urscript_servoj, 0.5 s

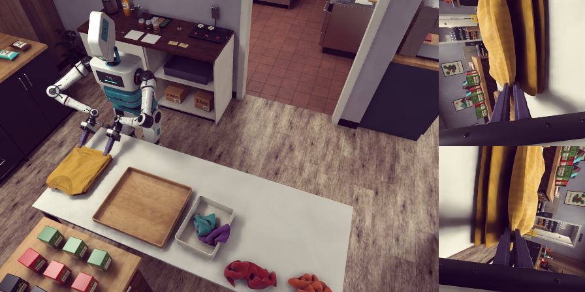R joints 71 31 -122 117 -11 -86 27, 512 -117 75, 91 2 -42, 42 1 91, 8. L joints 70 24 -121 114 -7 -92 29, 507 91 74, 91 2 -42, -42 -1 -91, 8. Torso joints 402. Base. Camera 1432 1295 1721, -59 -23 -77, -36 93 -1
servoj([1.2422, 0.5392, -2.1251, 2.0407, -0.1913, -1.4996, 0.4735]) # right
rq_move(239) # right
servoj([1.2256, 0.4136, -2.1073, 1.9929, -0.1223, -1.6094, 0.5007]) # left
rq_move(239) # left
set_torso([0.402])
set_base([0.000, 0.000, 0.0000])

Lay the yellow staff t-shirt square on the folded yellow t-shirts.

servoj([1.1991, 0.5303, -2.1414, 2.0271, -0.2341, -1.5180, 0.4922]) # right
rq_move(245) # right
servoj([1.1856, 0.3994, -2.1243, 1.9787, -0.1570, -1.6293, 0.5185]) # left
rq_move(244) # left
set_base([0.000, 0.000, -0.0001])
